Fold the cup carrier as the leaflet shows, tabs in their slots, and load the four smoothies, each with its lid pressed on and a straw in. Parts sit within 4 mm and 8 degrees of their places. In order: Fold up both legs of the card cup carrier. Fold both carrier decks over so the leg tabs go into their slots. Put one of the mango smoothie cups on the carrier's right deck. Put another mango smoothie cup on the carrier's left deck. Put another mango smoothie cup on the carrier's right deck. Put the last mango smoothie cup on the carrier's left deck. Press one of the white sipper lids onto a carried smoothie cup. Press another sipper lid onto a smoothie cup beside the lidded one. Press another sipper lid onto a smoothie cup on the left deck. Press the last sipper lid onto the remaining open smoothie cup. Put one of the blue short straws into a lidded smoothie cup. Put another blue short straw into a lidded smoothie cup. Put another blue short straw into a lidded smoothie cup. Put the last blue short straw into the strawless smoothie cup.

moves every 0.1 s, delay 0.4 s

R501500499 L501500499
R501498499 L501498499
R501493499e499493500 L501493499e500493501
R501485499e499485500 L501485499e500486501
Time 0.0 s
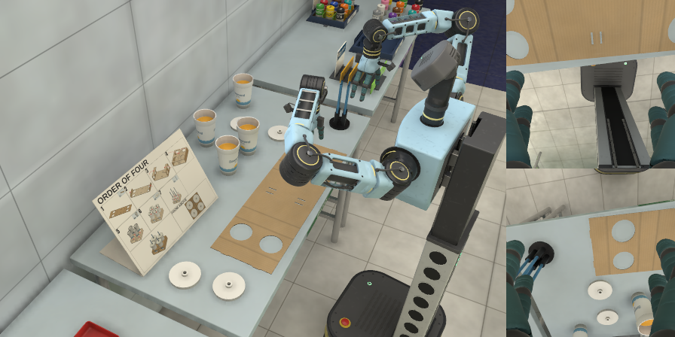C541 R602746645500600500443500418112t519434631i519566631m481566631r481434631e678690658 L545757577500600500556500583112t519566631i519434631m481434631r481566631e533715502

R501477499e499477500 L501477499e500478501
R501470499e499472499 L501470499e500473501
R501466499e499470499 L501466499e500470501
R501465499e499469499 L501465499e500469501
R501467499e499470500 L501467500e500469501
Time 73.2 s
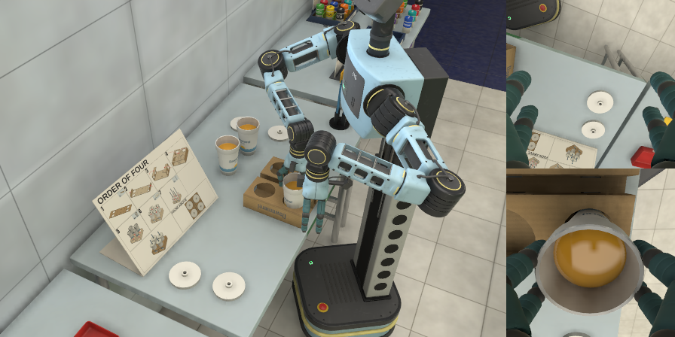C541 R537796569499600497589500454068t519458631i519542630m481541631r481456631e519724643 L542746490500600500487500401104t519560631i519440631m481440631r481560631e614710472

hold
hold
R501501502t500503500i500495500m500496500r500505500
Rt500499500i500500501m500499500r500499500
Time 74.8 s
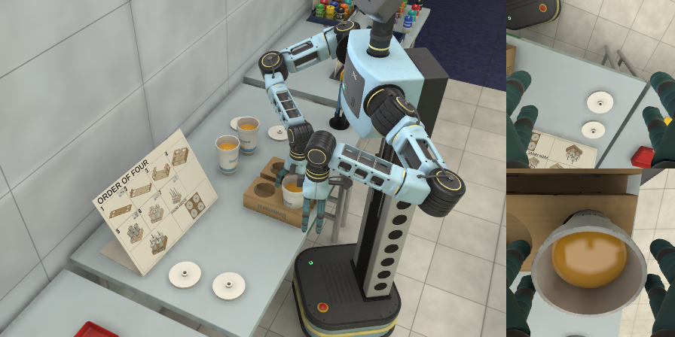C541 R537797569499600497589500454105t519439631i519560631m481560631r481440631e519725643 L542746490500600500487500401104t519560631i519440631m481440631r481560631e614709472

R490453524
R482463541501500500500
R475477556
R471487565e499482567
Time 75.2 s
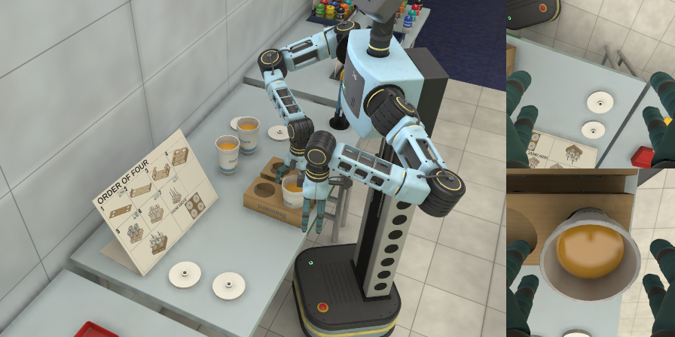C541 R537791569498600496589500454105t519439631i519560631m481560631r481440631e518723643 L542746490500600500487500401104t519560631i519440631m481440631r481560631e614709472

R469491569501500499500
R469493570502500499500
R469494570
R469494570
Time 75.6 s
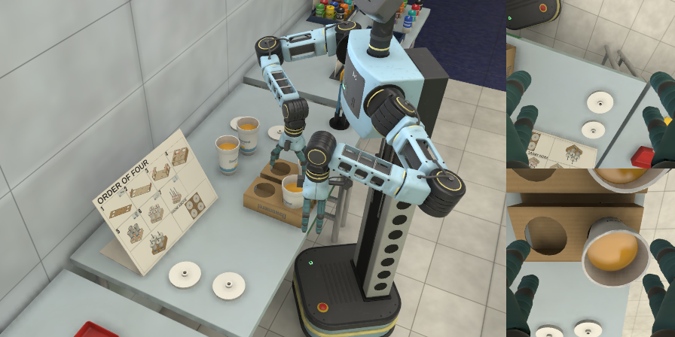C541 R532780581498600496589500454105t519439631i519560631m481560631r481440631e515717655 L542746490500600500487500401104t519560631i519440631m481440631r481560631e614710472

R469494570
R468494570
R469495570502500500500
R468495570
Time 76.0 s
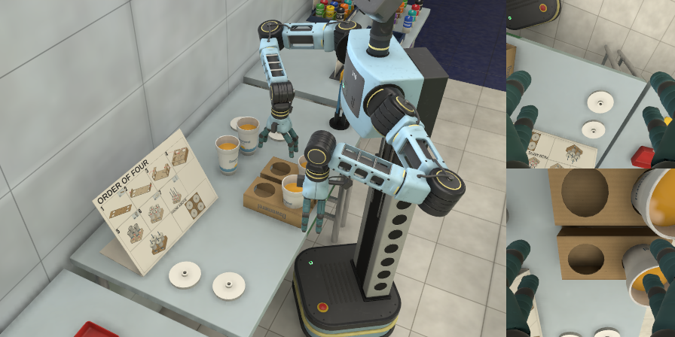C541 R522778602499600497589499454105t519439631i519560631m481560631r481440631e518712677 L542746490500600500487500401104t519560631i519440631m481440631r481560631e614710472

R468494570
R468494570e538489538
R470496568501500500500
R472500564
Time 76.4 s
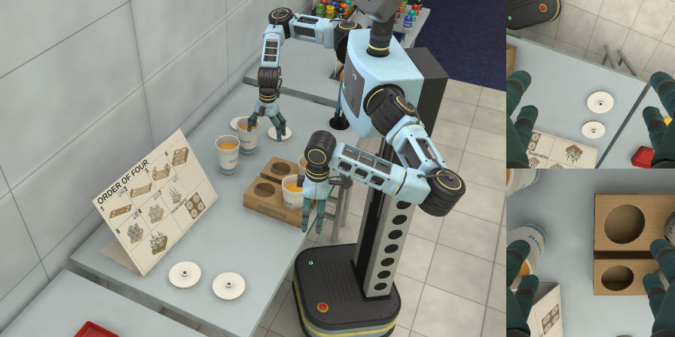C541 R512776624499600498589499454105t519439631i519560631m481560631r481440631e528709696 L542746490500600500487500401104t519560631i519440631m481440631r481560631e614710472

R477507553502500500500
R485515537
R492517521
R497513509
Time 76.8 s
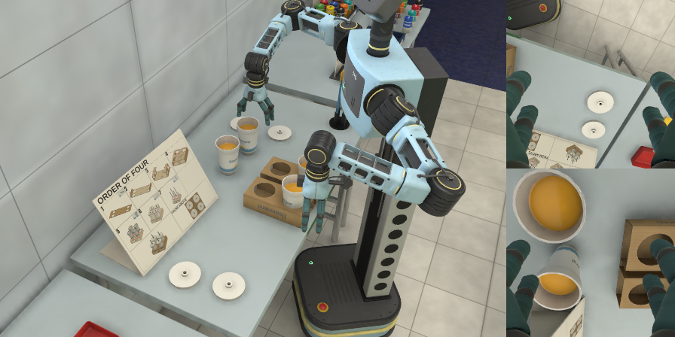C541 R502775645500600498589500454105t519439631i519560631m481560631r481440631e540706709 L542746490500600500487500401104t519560631i519440631m481440631r481560631e614710472

hold
hold
hold
hold
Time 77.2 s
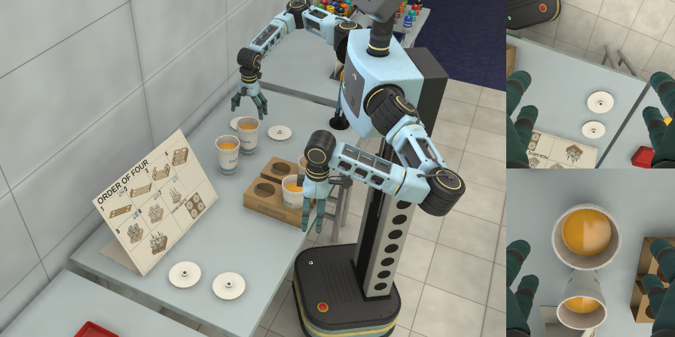C541 R497779656500600499589500454105t519439631i519560631m481560631r481440631e545706713 L542746490500600500487500401104t519560631i519440631m481440631r481560631e614710472

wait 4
R500510499t500511500i500490500m500490500r500510500
R499522499500500499500t500504501i500495501m500495501r500505501
R498536499t500503500i500497500m500497500r500503500
R499543500t500504500i500497500m500496500r500503500
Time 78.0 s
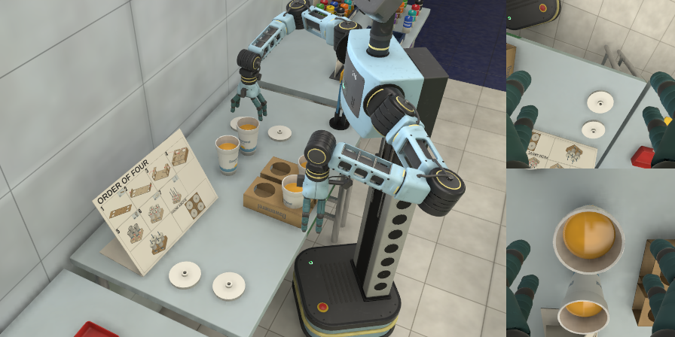C541 R497780656500600500589500454105t519439631i519560631m481560631r481440631e545706713 L542746490500600500487500401104t519560631i519440631m481440631r481560631e614710472

R500541500t500503499i500497499m500497499r500503499
R501534500t500504499m500497499
R502521500t499500500i500501500m500501500r500499500
R502511501t500505501i500494501m500493501r500506501
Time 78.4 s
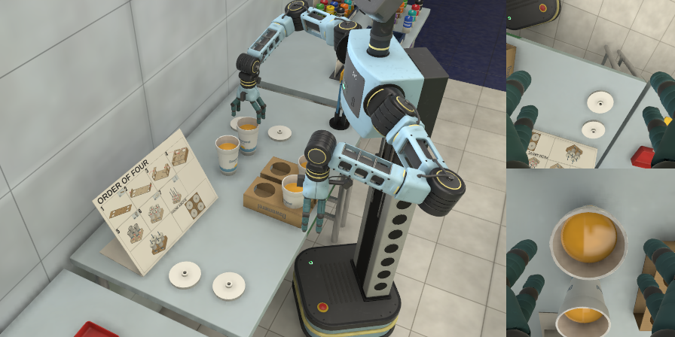C541 R496785656501600500589499454094t519445632i519555632m481554632r481445632e544708712 L542746490500600500487500401104t519560631i519440631m481440631r481560631e614710472

Rt500501500i500498500m500499500r500502500
hold
hold
hold
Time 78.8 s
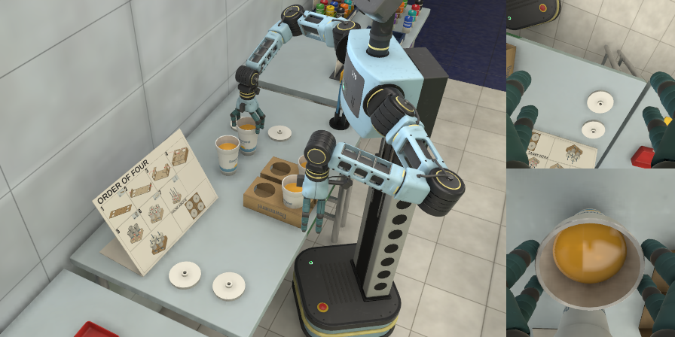C541 R496797656501600500589499454087t519449631i519552631m481551631r481448631e541712709 L541746490500600500487500401104t519560631i519440631m481440631r481560631e614710472

Rt500506500i500496500m500496500r500504500
Rm500495500
Rt500506499i500495500r500505500
Rt500502499i500496499m500495498r500505499
Rt500499501i500501500m500495496r500499500
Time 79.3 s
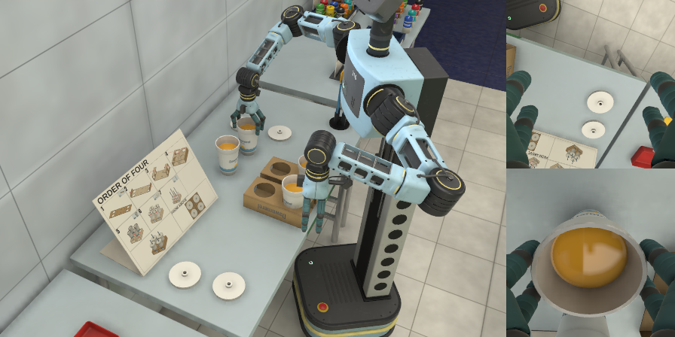C541 R496798656501600500589499454084t519450631i519550631m481550631r481450631e541712709 L542746490500600500487500401104t519560631i519440631m481440631r481560631e614710472

Rt500499501i500501500m500496495r500499500
Rt500506500i500494501m500495502r500506501
Rt500511498i500488500m500492503r500514500
R501498500i500488500m500491503
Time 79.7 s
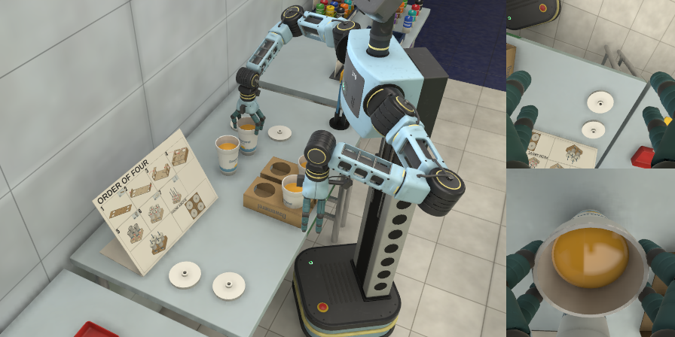C541 R496798656501600500589499454075t519455630i519546631m481545630r481454631e541712709 L541746490500600500487500401104t519560631i519440631m481440631r481560631e614710472

R501492500t500508499m500489501
R501483500i500488500r500509500
R501471499500497500500t500506500e504488505
R504462496500493500500i500490500e504485505
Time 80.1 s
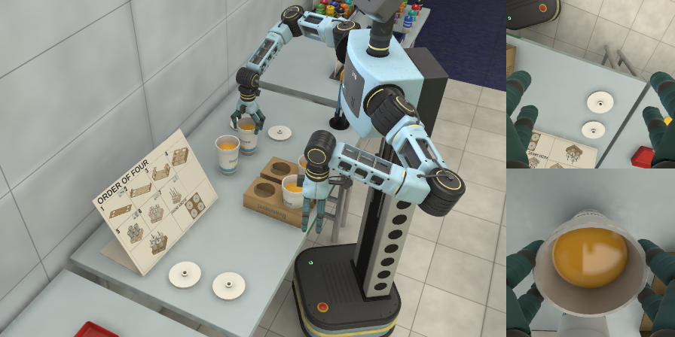C541 R496798656501600500589499454072t519457630i519545631m481544630r481456631e541712709 L542746490500600500487500401104t519560631i519440631m481440631r481560631e614710472

R511458486500488500500
R520460473500483500500
R529467460500479500500
R536474451500477500500
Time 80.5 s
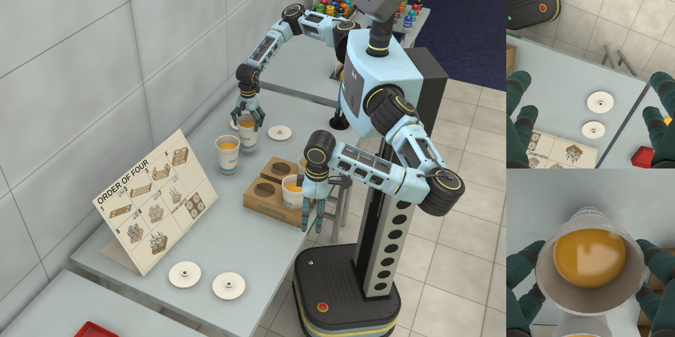C541 R496793656501600500589499455070t519458630i519544631m481542631r481457631e542711710 L541746490500600500487500401104t519560631i519440631m481440631r481560631e614710472

R540479445500476500500
R542480443500476500500
R542481442499476500500e468497468
R542481443499477500500
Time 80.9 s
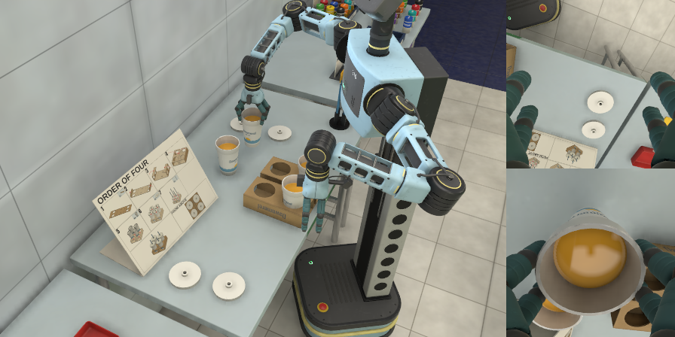C541 R502781647500600500596500472069t519458630i519543631m481542631r481457631e542707710 L542746490500600500487500401104t519560631i519440631m481440631r481560631e614709472

R541484446499477499500
R538488451500478499500
R530498461500481499500
R522507473499483500500
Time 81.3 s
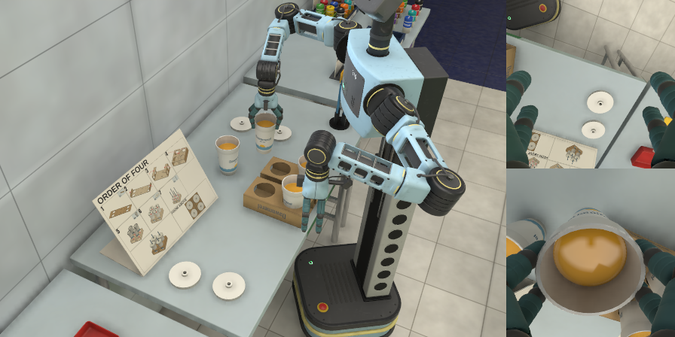C541 R514775629500600500600500497069t519458630i519543631m481542631r481457631e534707704 L541746490500600500487500401104t519560631i519440631m481440631r481560631e614709472

R513514484499487500500
R508515493499490500500
R504511498
hold
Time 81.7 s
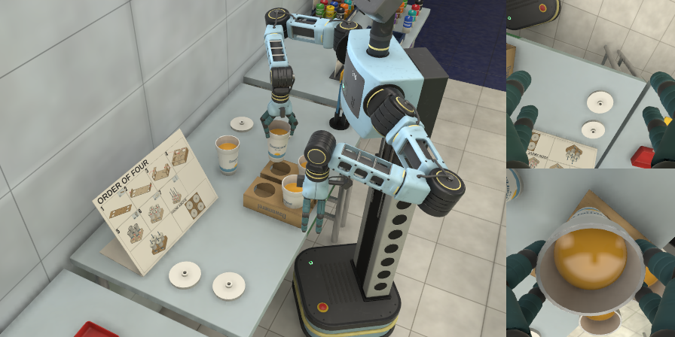C541 R525773614500600501598500520069t519458630i519543631m481542631r481457631e524707691 L542746490500600500487500401104t519560631i519440631m481440631r481560631e614710472

hold
hold
hold
R501502502498500499500
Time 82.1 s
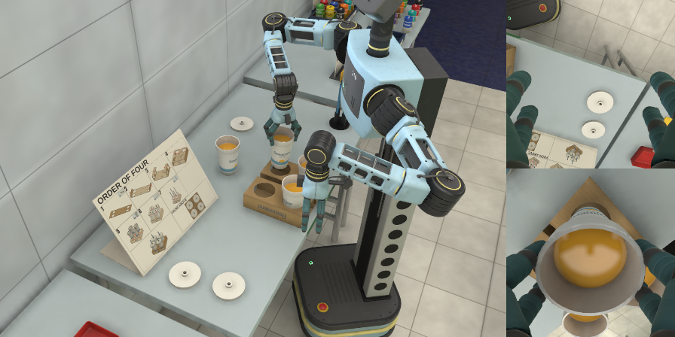C541 R527777611500600500595500530069t519458630i519543631m481542631r481457631e522709687 L541746490500600500487500401104t519560631i519440631m481440631r481560631e614710472

R501506503496500497500
R501512503
R501518502
R501525501
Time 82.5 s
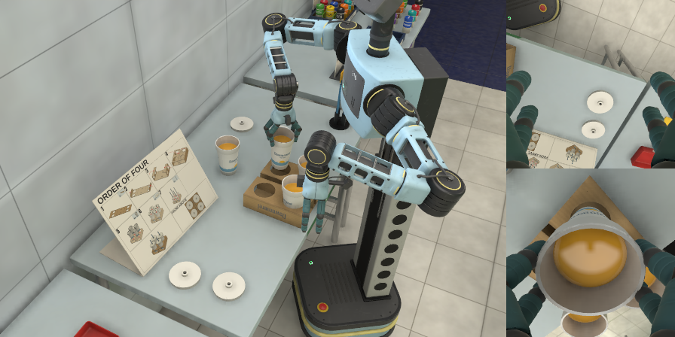C541 R527778611500600500595500530069t519458630i519543631m481542631r481457631e522710687 L542746490500600500487500401104t519560631i519440631m481440631r481560631e614710472

R501529501
R501532501e500512495
R501531501
R501527500
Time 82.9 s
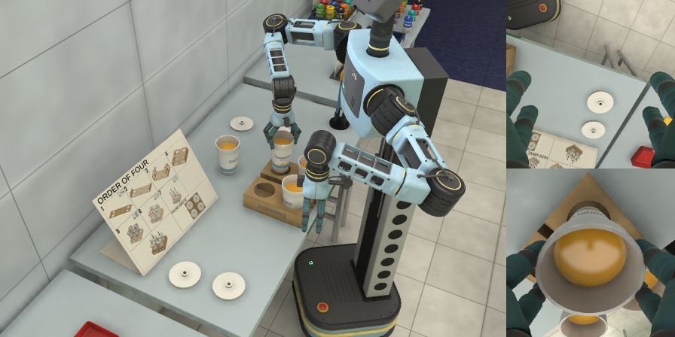C541 R527782612503600497595498530069t519458630i519543631m481542631r481457631e523711688 L542746490500600500487500401104t519560631i519440631m481440631r481560631e614710472

R501520500
R501514500
R501508500
R501504501
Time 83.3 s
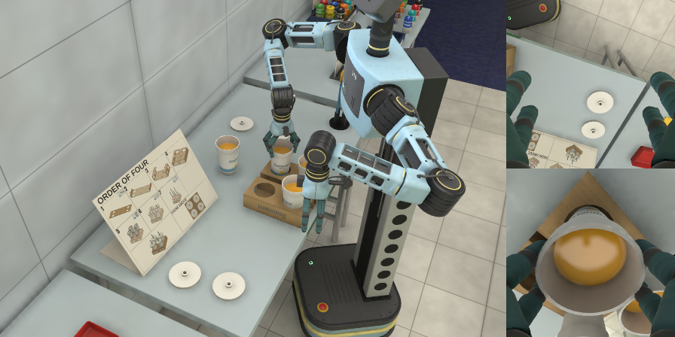C541 R527792612503600497595498530069t519458630i519543631m481542631r481457631e523716687 L541746490500600500487500401104t519560631i519440631m481440631r481560631e614710472

hold
hold
R501500501t500505500i500494500m500494500r500506500
Rt500502500i500498500m500498500r500502500
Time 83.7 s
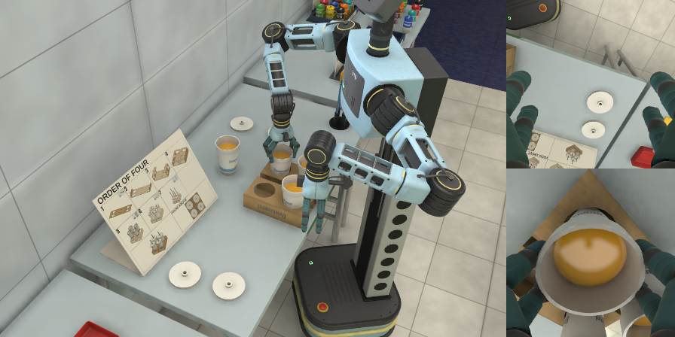C541 R527797611503600496595498530069t519458630i519543631m481542631r481457631e523718686 L542746490500600500487500401104t519560631i519440631m481440631r481560631e614710472

Rt500499501i500501500m500501500r500499500
Rt500497501i500503500m500503500r500497500
R501500502t500495501i500505500m500505500r500495500
Rt500485501i500517500m500518500r500483500
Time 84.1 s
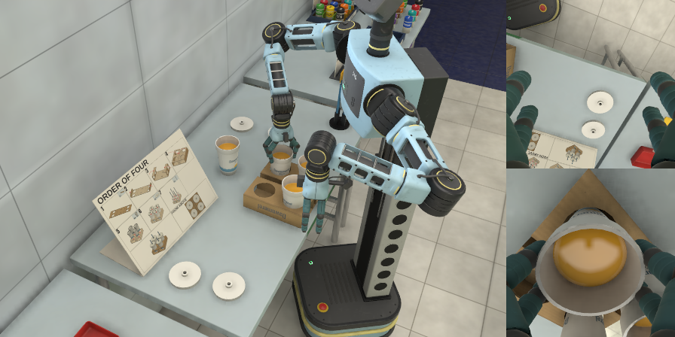C541 R527797611503600496595498530069t519458630i519543631m481542631r481457631e523718686 L542746490500600500487500401104t519560631i519440631m481440631r481560631e614710472

Rt500483500i500515500r500481499
Rt500489500i500510500m500512500r500486499
Rr500496499
Rm500501500r500501500
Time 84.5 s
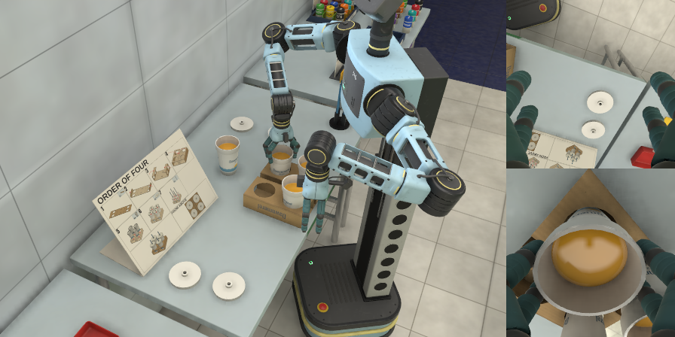C541 R527797611503600497595498530078t519453631i519547631m481546631r481453631e523718686 L542746490500600500487500401104t519560631i519440631m481440631r481560631e614709472

R501498501r500502500
R501487501
R500474501r500501500
R493458503
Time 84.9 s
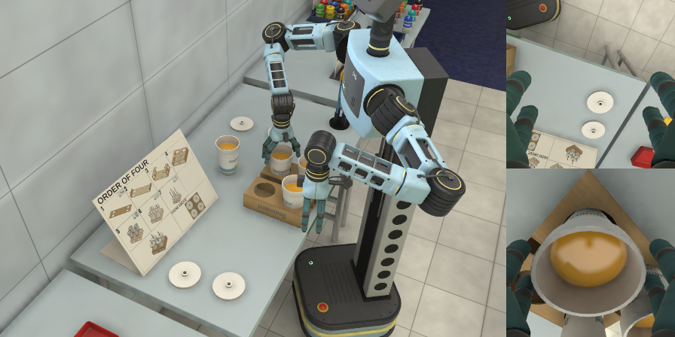C541 R527797611503600496595498530104t519440631i519560632m481560631r481438631e523718686 L542746490500600500487500401104t519560631i519440631m481440631r481560631e614710472

R483450506
R465456511501500501500
R448467516e502478508
R435478519502500501500
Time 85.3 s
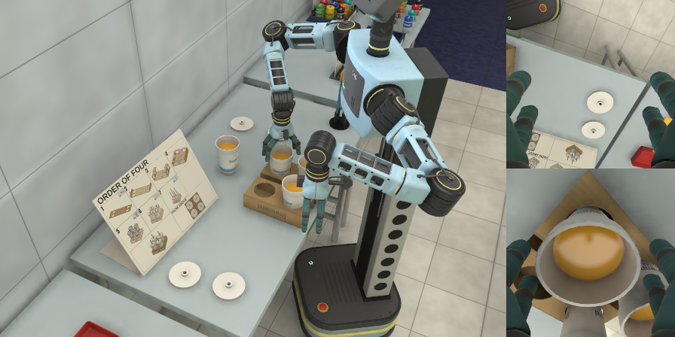C541 R527793611503600496595498530104t519440631i519560632m481560631r481440631e523717687 L542746490500600500487500401104t519560631i519440631m481440631r481560631e614709472

R428484521
R427487521501500501500
R427488522501500502500
R430491521
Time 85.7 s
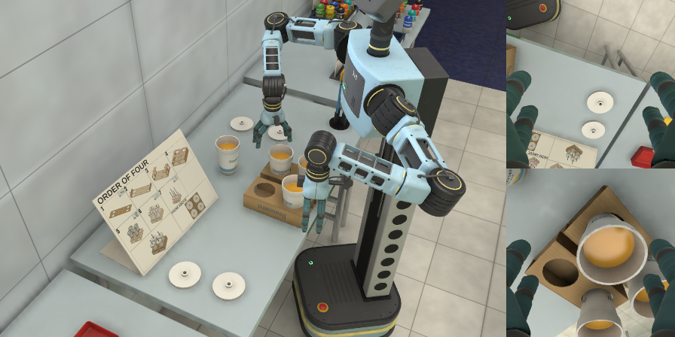C541 R516780614502600497595499530104t519440631i519560632m481560631r481440631e524710690 L542746490500600500487500401104t519560631i519440631m481440631r481560631e614710472

R436497520501500502500
R453507514501500502500
R470515510
R486515505501500502500
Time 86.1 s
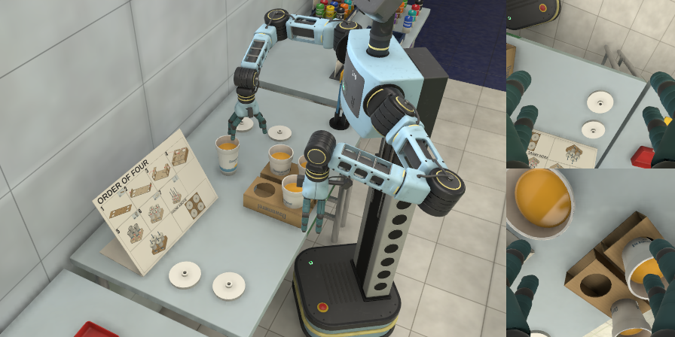C541 R493776621502600498595498530104t519440631i519560632m481560631r481440631e524707690 L541746490500600500487500401104t519560631i519440631m481440631r481560631e614710472

hold
hold
hold
hold
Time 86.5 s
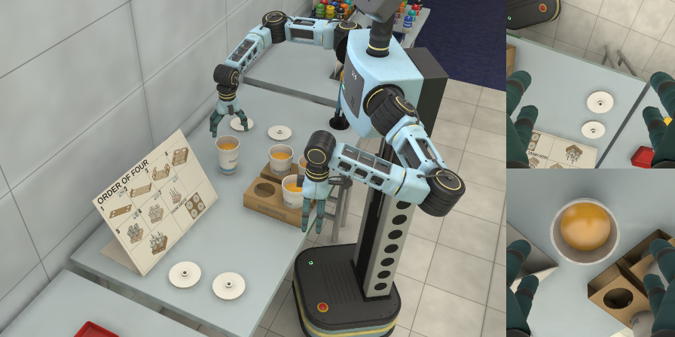C541 R478778625502600499595499530104t519440631i519560632m481560631r481440631e522708687 L541746490500600500487500401104t519560631i519440631m481440631r481560631e614710472

R500511501500500501500t500506500i500495499m500494500r500506500
R499523502t500510500i500490499m500490500
R500537502500500501500t500504500m500495500
R500543502t500504500i500495500m500496500r500505500
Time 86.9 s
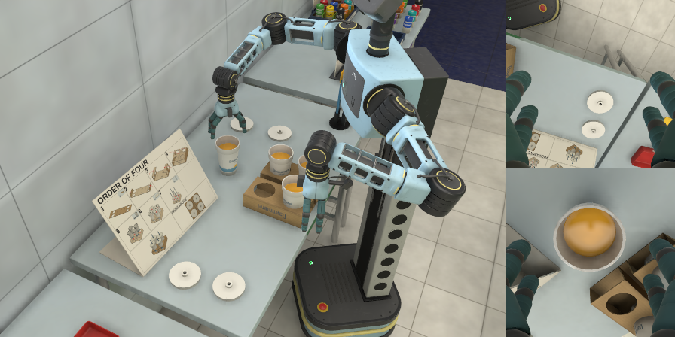C541 R477780625500600500595500530104t519440631i519560632m481560631r481440631e522709686 L542746490500600500487500401104t519560631i519440631m481440631r481560631e614710472

R501542502i500498501m500498500
R501534501t500506500i500493501m500492501r500508501e499512492
R501522501t500501500i500497500m500499500r500503500
Rt500504500i500493500m500493500r500508500
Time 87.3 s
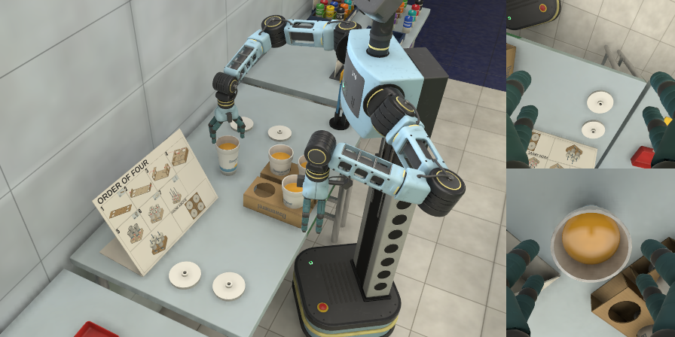C541 R477787626500600500595500530088t519447631i519551631m481553631r481446631e521711685 L542746490500600500487500401104t519560631i519440631m481440631r481560631e614710472

Rt500499500i500503500m500501500r500499500
Ri500504500m500501500
hold
hold
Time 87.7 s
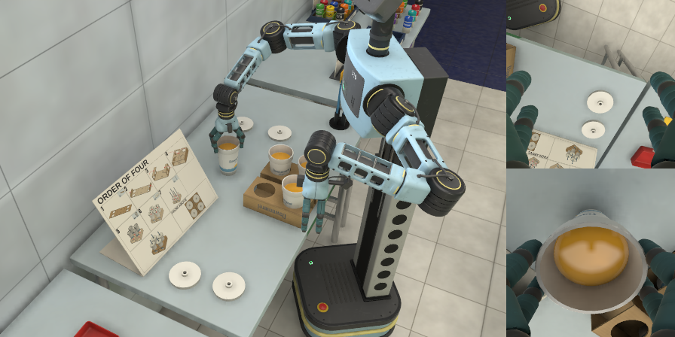C541 R477797626500600500595500530080t519451631i519547632m481549632r481451631e521715683 L542746490500600500487500401104t519560631i519440631m481440631r481560631e614710472

Rt500504500i500497500m500497500r500504500
Rr500504500
Rt500504500
Rt500504497i500496499m500497499r500504498
Rt500504496m500502499r500504496
Rt500505494i500496496r500499500
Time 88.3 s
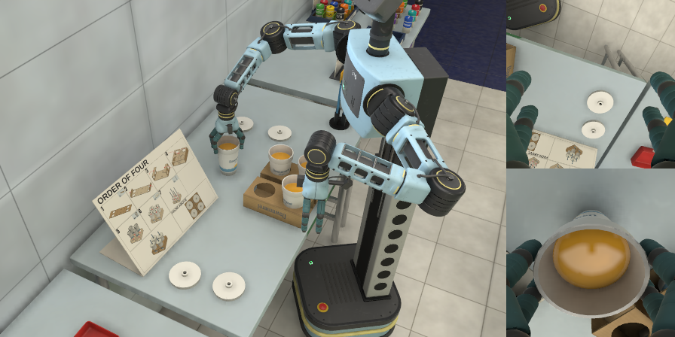C541 R477798626499600500595501530083t519451631i519550632m481549632r481451631e521716683 L542746490500600500487500401104t519560631i519440631m481440631r481560631e614709472

Rt500503501i500497500m500496500r500504501
Rt500505502i500491501m500490500r500510501
R502498501t500507503i500488502m500487500r500513500
R502492501m500490501
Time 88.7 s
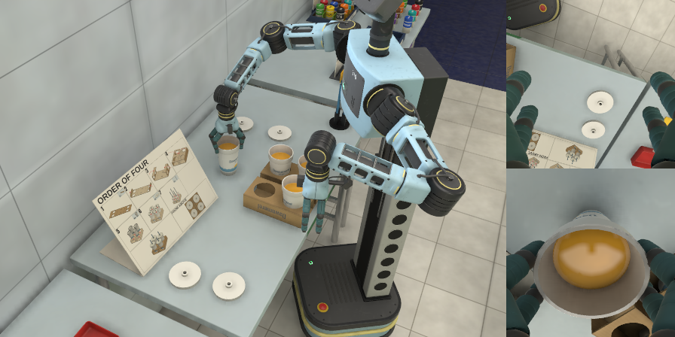C541 R477798626499600500595501530073t519456628i519546631m481548631r481455629e521716683 L542746490500600500487500401104t519560631i519440631m481440631r481560631e614709472

R502484500
R501472500
R503463497m500491500
R512459487
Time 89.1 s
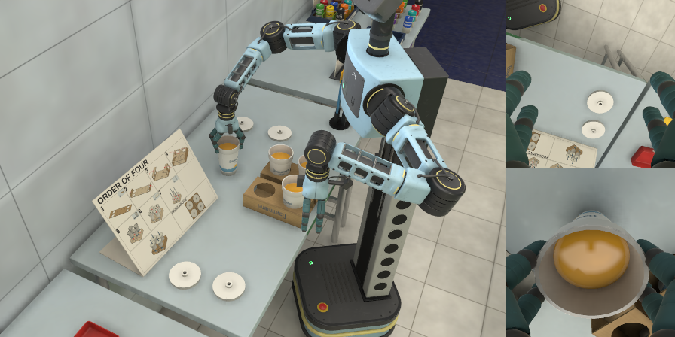C541 R477798626499600500595501530070t519458630i519544631m481545631r481457631e521716683 L542746490500600500487500401104t519560631i519440631m481440631r481560631e614709472

R522461476
R532468463
R538476455
R543481449
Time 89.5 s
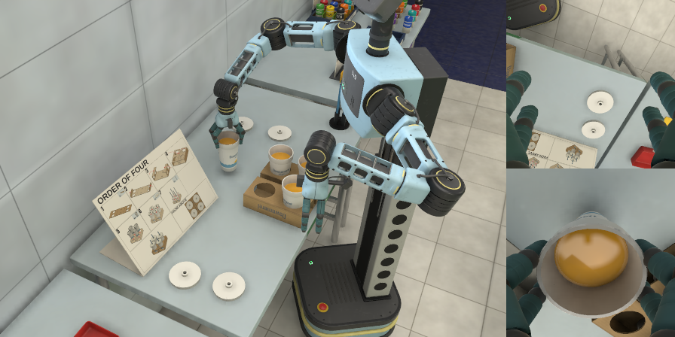C541 R477790625499600500595501530068t519459630i519543631m481545631r481458631e521713684 L541746490500600500487500401104t519560631i519440631m481440631r481560631e614709472

R544484448
R545485447e489496466
R545486448e489495461
R543486450
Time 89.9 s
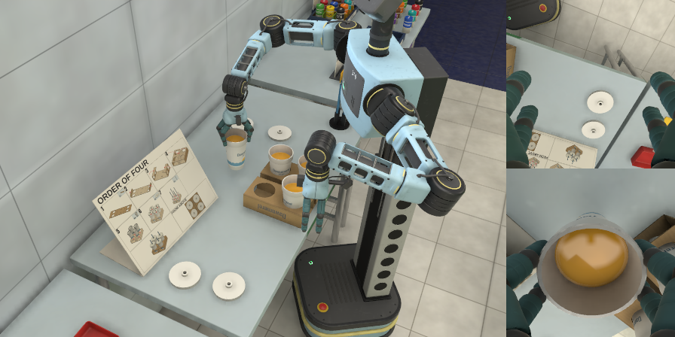C541 R486781614499600500595501530068t519459630i519543631m481544631r481458631e520709682 L542746490500600500487500401104t519560631i519440631m481440631r481560631e614709472

R540488454
R534492461
R529499469
R520506479499500499500
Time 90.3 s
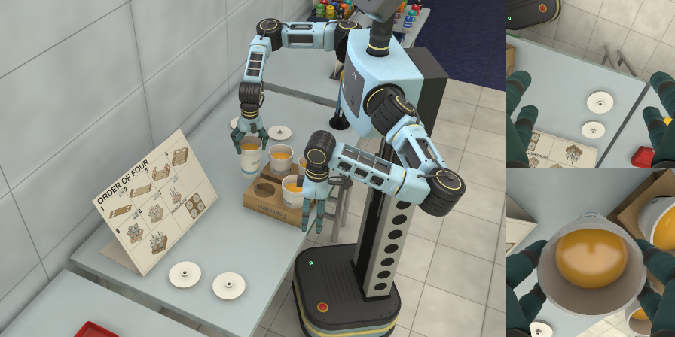C541 R499777597499600500595501530067t519459630i519543631m481544631r481458631e516708672 L542746490500600500487500401104t519560631i519440631m481440631r481560631e614709472

R512510489
R505509496
hold
hold
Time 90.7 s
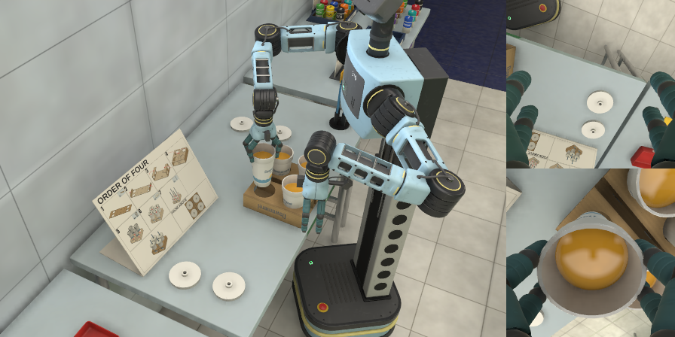C541 R510775584499600500595501530067t519459630i519543631m481544631r481458631e514708661 L542746490500600500487500401104t519560631i519440631m481440631r481560631e614710472

R502499501
hold
hold
hold
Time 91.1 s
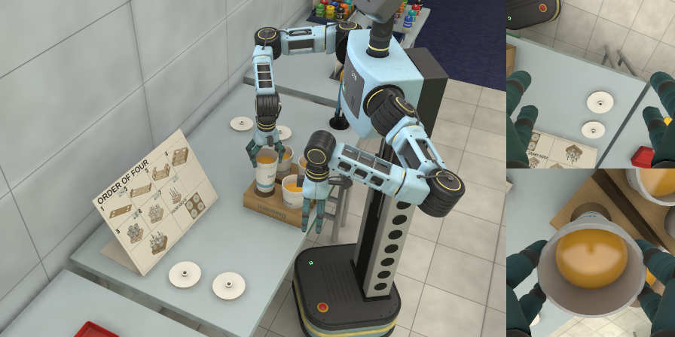C541 R511778582500600500595500530067t519459630i519543631m481544631r481458631e514710658 L541746490500600500487500401104t519560631i519440631m481440631r481560631e614710472

hold
hold
R501498502
hold
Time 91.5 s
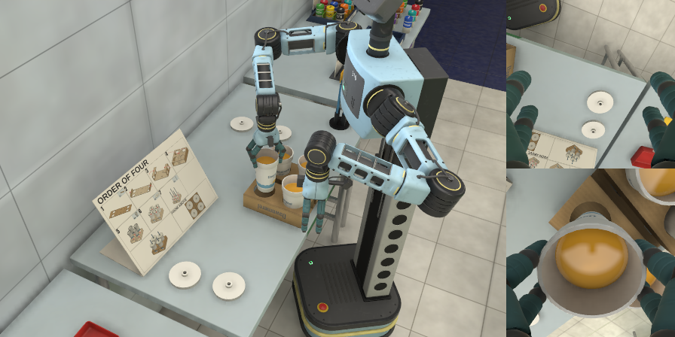C541 R512778582500600500595500530067t519459630i519543631m481544631r481458631e514710658 L542746490500600500487500401104t519560631i519440631m481440631r481560631e614710472

hold
R500502503501500501500
R500506503
R500513503501500501500
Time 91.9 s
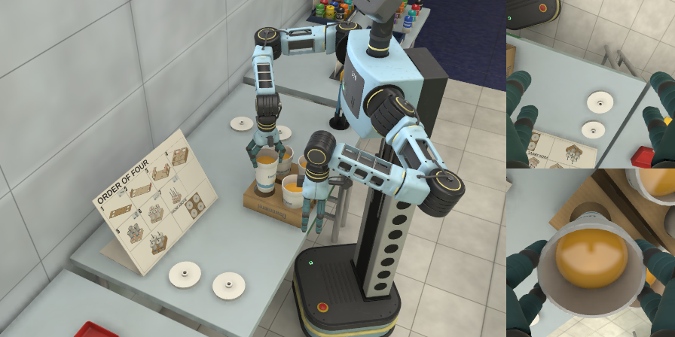C541 R512778582500600500595500530067t519459630i519543631m481544631r481458631e514710658 L541746490500600500487500401104t519560631i519440631m481440631r481560631e614710472

R501518502501500501500
R501524501
R501528501
R501531501
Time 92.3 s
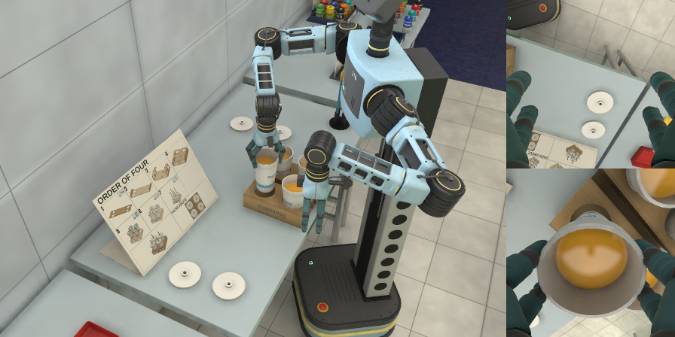C541 R511779583499600501595500530067t519459630i519543631m481544631r481458631e514710658 L542746490500600500487500401104t519560631i519440631m481440631r481560631e614710472

R501531501
R501527500
R501521501
R501514500
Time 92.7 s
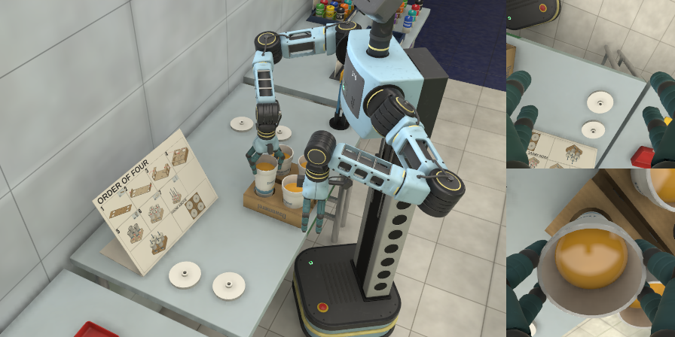C541 R511787583499600502595501530067t519459630i519543631m481544631r481458631e515713657 L542746490500600500487500401104t519560631i519440631m481440631r481560631e614710472

R501508501
R501504501
hold
hold
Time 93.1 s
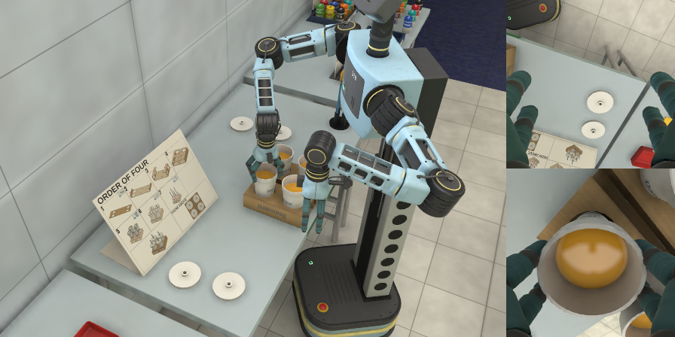C541 R511796583499600502595501530067t519459630i519543631m481544631r481458631e516718655 L541746490500600500487500401104t519560631i519440631m481440631r481560631e614710472

R501501501t500504500i500493500m500494500r500507500
Rt500501500i500498500m500498500r500502500
Rt500499502i500501500m500501500r500499501
Rt500497502i500503500m500503500r500497501
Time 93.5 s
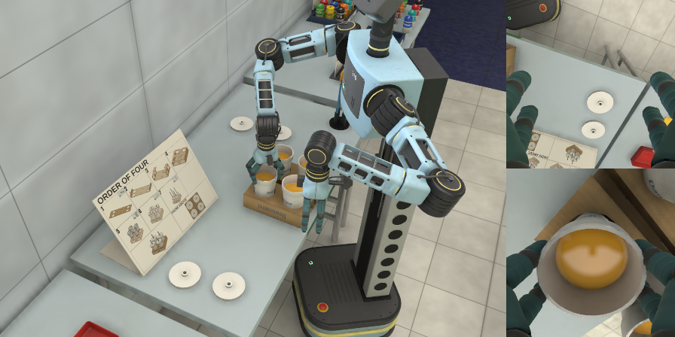C541 R511797583499600501595501530067t519459630i519543631m481544631r481458631e516719655 L542746490500600500487500401104t519560631i519440631m481440631r481560631e614710472

Rt500495501i500505500m500505500r500495500
Rt500483500i500517500m500517500r500483500
Rm500514500
Ri500511500m500510500r500488500
